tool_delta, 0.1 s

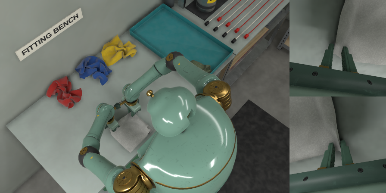R -66 1556 775, -2 100 -8, -67 4 74, 15. L -170 1555 682, 8 100 1, 68 -5 -74, 20. Base. Camera 2330, 1 87 49, 100 -1 0

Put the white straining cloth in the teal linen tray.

R498498502499500500497 L499502503499500500497 B500500500
